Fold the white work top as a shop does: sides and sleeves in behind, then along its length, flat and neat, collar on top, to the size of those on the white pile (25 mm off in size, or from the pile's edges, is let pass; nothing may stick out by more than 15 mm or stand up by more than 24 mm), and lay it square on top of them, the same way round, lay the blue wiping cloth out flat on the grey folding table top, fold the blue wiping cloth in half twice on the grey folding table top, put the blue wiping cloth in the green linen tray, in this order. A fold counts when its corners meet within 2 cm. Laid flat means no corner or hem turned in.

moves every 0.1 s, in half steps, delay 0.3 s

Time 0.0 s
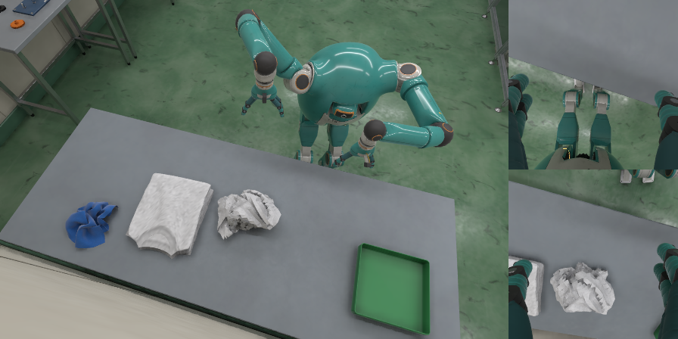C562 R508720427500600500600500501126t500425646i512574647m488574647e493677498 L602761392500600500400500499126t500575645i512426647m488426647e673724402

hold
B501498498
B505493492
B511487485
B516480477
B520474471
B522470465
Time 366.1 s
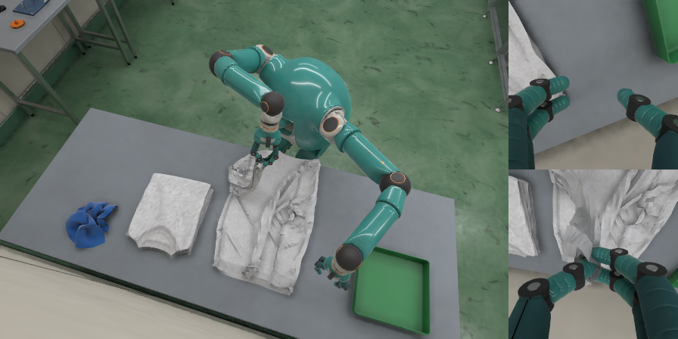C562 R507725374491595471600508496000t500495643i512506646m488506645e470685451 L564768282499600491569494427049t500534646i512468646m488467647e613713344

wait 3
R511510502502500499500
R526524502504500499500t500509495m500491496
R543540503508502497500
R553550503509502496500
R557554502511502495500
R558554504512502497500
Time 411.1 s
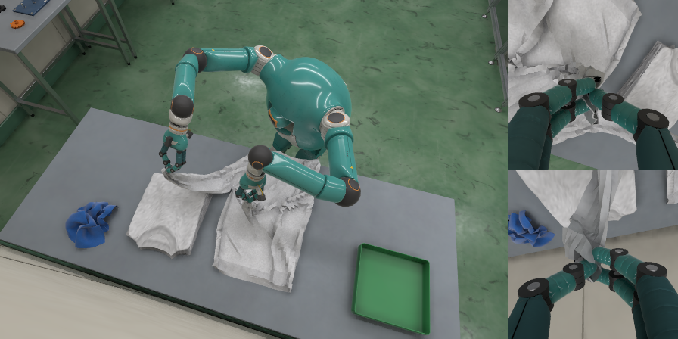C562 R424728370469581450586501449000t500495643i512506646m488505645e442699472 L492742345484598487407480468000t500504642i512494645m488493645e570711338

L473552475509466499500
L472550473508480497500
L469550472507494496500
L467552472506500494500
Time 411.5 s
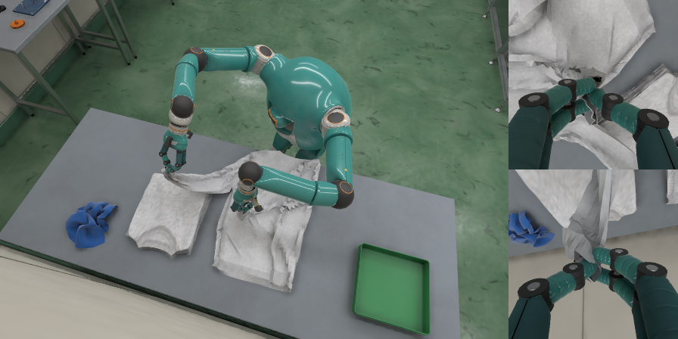C562 R424728370469581450586501449000t500495643i512506646m488505645e442698472 L487753340488599491419485444000t500504642i512494645m488493645e566715338

L465552470503500493500
L467552469503500493500
L465550470504500495500
L464550471504500495500
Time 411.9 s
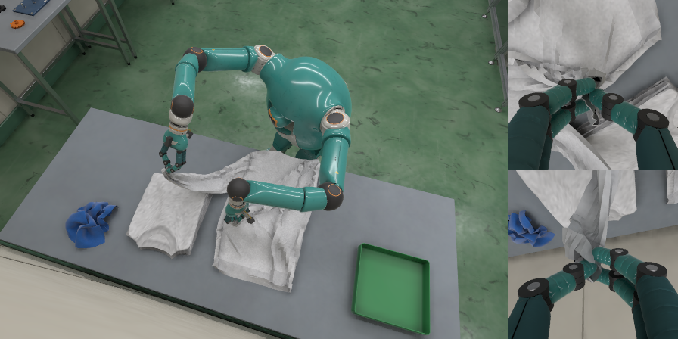C562 R424728370469581450586501449000t500495643i512506646m488505645e442698472 L481764334493600495422491438000t500504642i512494645m488493645e559720338

L464550471504500495500
L470540477504500495500
L479528483502500496500
L490514492
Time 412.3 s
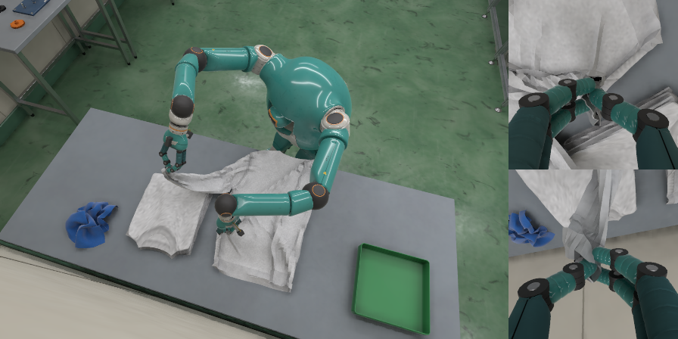C562 R424728370469581450586501449000t500495643i512506646m488505645e442698472 L473775327497600499421497438000t500504642i512494645m488493645e549725341

L498504497
hold
hold
hold
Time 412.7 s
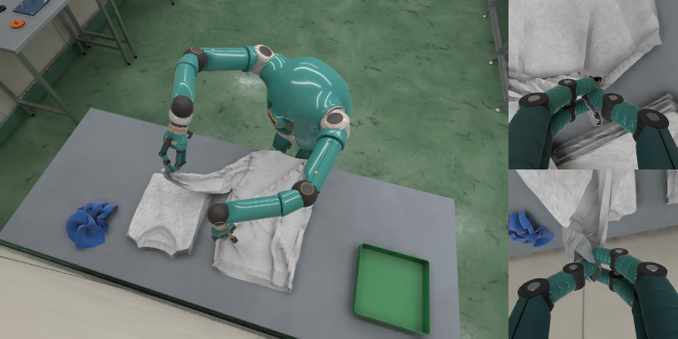C562 R424728370469581450586501449000t500495643i512506646m488505645e442698472 L470781324500600500421500438000t500504642i512494645m488493645e541728344

hold
L505492504500508500500
L510484508498518501500
L515472512498526501500
L519466514498532501500
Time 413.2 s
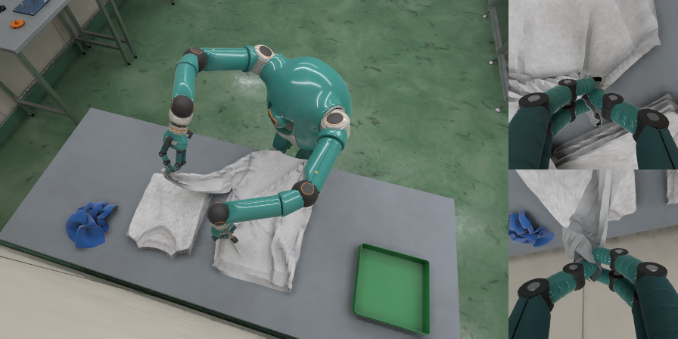C562 R424728370469581450586501449000t500495643i512506646m488505645e442698472 L470781324500600500421500439000t500504642i512494645m488493645e542728344

L521462517498536501500
L521462517497538499500
L521462517496538501500
L521464517497538502500
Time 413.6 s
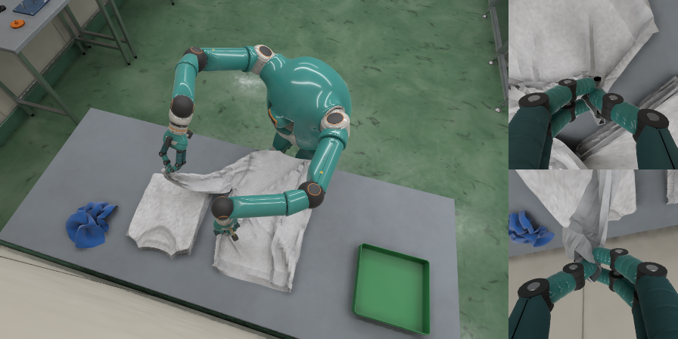C562 R424728370469581450586501449000t500495643i512506646m488505645e442698472 L473774327499600499410498456000t500504642i512494645m488493645e546726342

L523464516498538501500
L522462514497536499500
L520462515497536499500
L521462517498538501500
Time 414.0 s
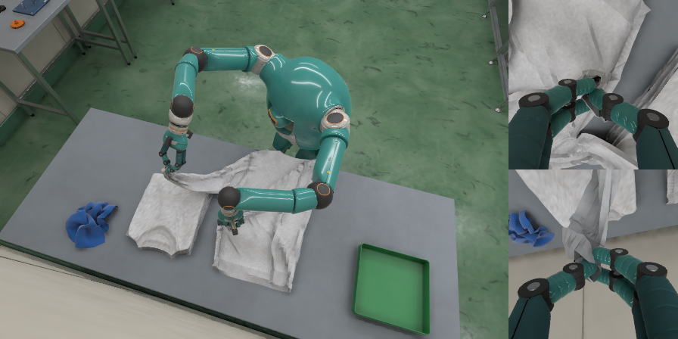C562 R424728370469581450586501449000t500495643i512506646m488505645e442698472 L478766331497600496401496484000t500504642i512494645m488493645e552722340

L523464516498538501500
L522464514497536499500
L520464515497536499500
L520466515497536499500
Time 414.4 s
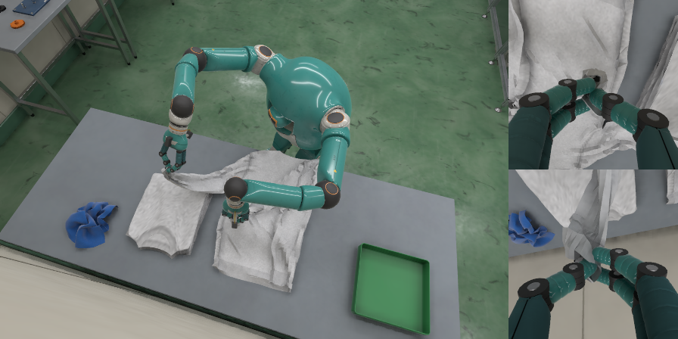C562 R424728370469581450586501449000t500495643i512506646m488505645e442698472 L482758334495600495401496512000t500504642i512494645m488493645e557719339

L519470511496536498500
L517472510496536498500
L517472510495536496500e516478502
Re500502500 L518474509493536497500e519468504
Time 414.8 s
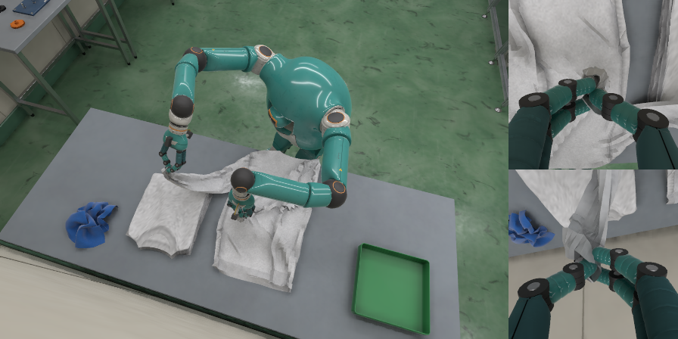C562 R424728370469581450586501449000t500495643i512506646m488505645e442698472 L487751337494600494408497538000t500504642i512494645m488493645e561716338

L517474508493538497500
L519476507494538494500
L517472508495536496500e514482503
L518476509493536497500e521472505
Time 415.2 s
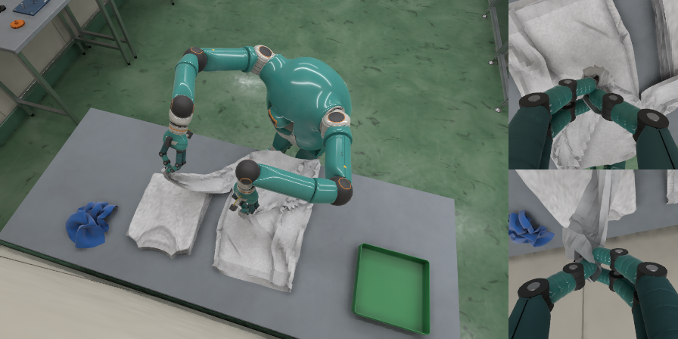C562 R424729370469581450586501449000t500495643i512506646m488505645e442698472 L491745339494599491421501562000t500504642i512494645m488493645e564711339

L518476509493536497500
L520476508495536496500
L517472508495536496500
L518476509492536496500
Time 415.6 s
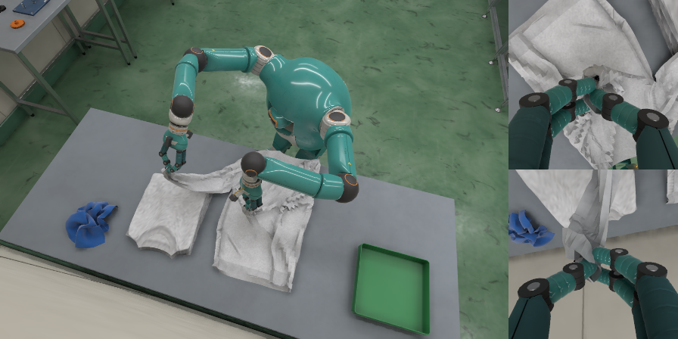C562 R424728370469581450586501449000t500495643i512506646m488505645e442698472 L494740341494599488442506581000t500504642i512494645m488493645e568706339

L518476509492536496500e521476505
L519474507495536496500
L518474509495536496500
L518480509495536496500
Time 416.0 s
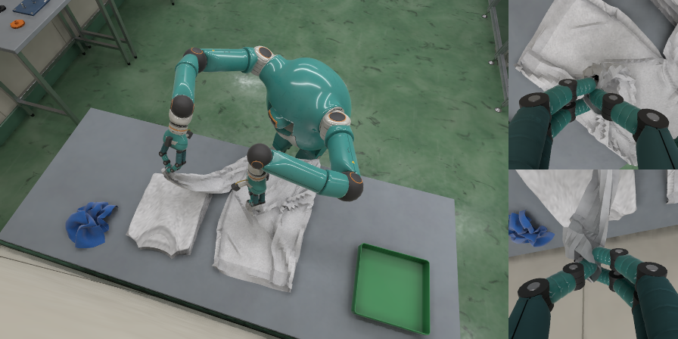C562 R424728370469581450586501449000t500495643i512506646m488505645e442699472 L498734343493599485466512593000t500504642i512494645m488493645e571705340

L519474507493536497500
L519474507493536497500e519486504
L518474509493536497500e523478509
L518476509494536494500
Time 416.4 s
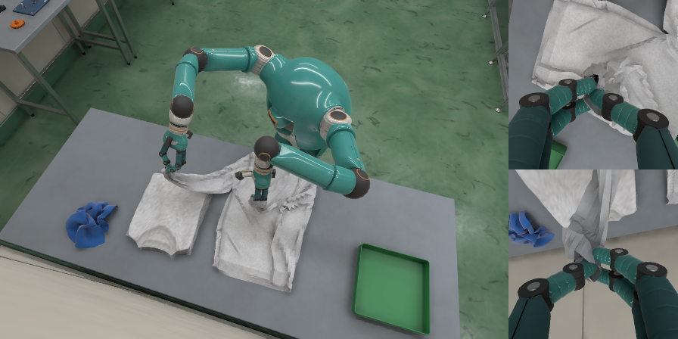C562 R424728370469581450586501449000t500495643i512506646m488505645e442698472 L502729344491598483492517598000t500504642i512494645m488493645e575701341

L519478507494538494500
L517472508493538497500t500492496
L517474508493536497500e518490505
L517476508495534496500
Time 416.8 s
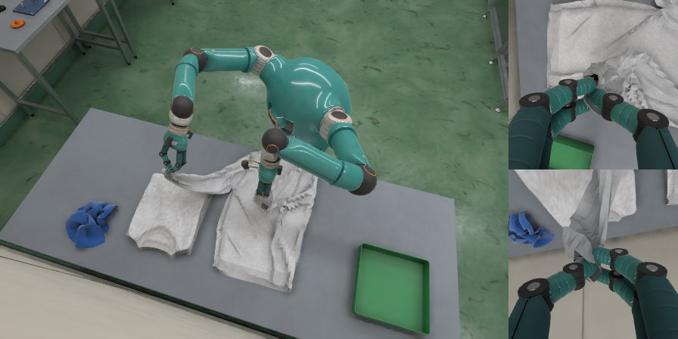C562 R424728370469581450586501449000t500495643i512506646m488505645e442699472 L506724346489598481520521596000t500504642i512494645m488493645e579698342

L514482507495528496500
L511486505496520498500
L506492501499512498500
L502498499500504500500
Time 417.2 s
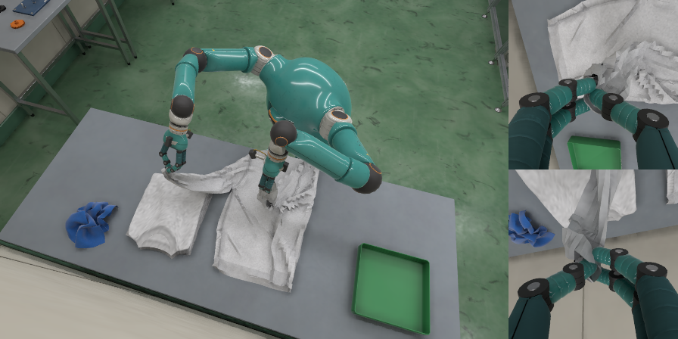C562 R424728370469581450586501449000t500495643i512506646m488505645e442699472 L510718348486597480545525586000t500504642i512494645m488493645e582696343

L500500500
hold
hold
hold
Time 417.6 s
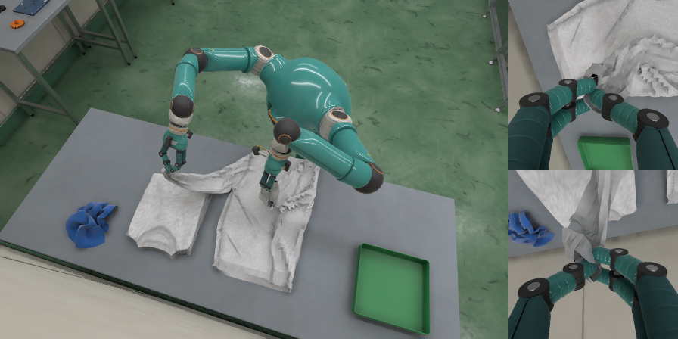C562 R424728370469581450586501449000t500495643i512506646m488505645e442699472 L511717348485597479551526582000t500504642i512494645m488493645e583696343

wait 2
L498512489
L497526478501500497500
L495542465501500494500
L494554456501500494500
L494560451502500496500
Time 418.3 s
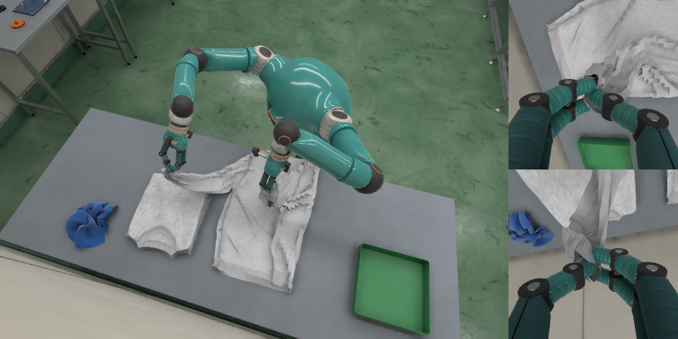C562 R424728370469581450586501449000t500495643i512506646m488505645e442699472 L511719347485597479551525582000t500504642i512494645m488493645e584697343

L494560451502500496500
L492560452501500494500
L489560452
L488560453e501514494
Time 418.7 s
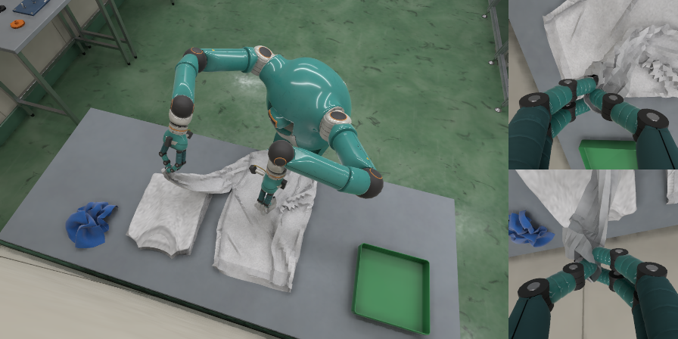C562 R424728370469581450586501449000t500495643i512506646m488505645e442699472 L510730337489598481552522583000t500504642i512494645m488493645e585701341

L486560454
L486560454499498498500
L484564455
L484560455
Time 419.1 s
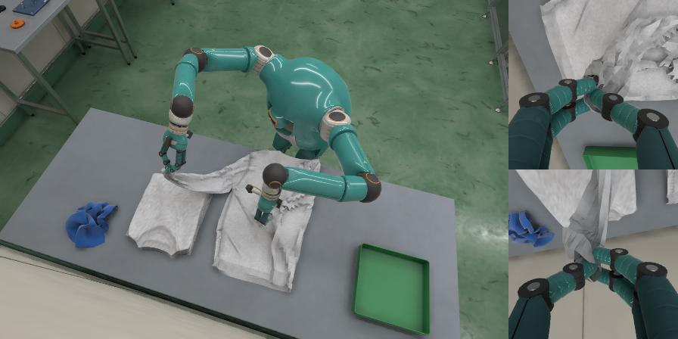C562 R424728370469581450586501449000t500495643i512506646m488505645e442698472 L507743327491598481552520583000t500504642i512494645m488493645e585706339

L484558455
L484558455
L485560457
L486560454
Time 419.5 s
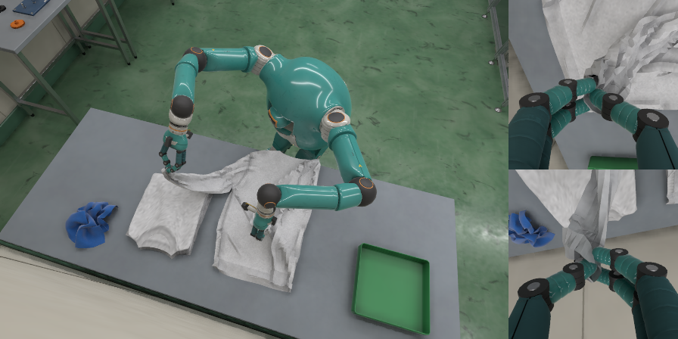C562 R424728370469581450586501449000t500495643i512506646m488505645e442698472 L504756317493598481552520583000t500504642i512494645m488493645e582710338

L484562455
L483562456497500499500
L482562459e472520497
L483560461
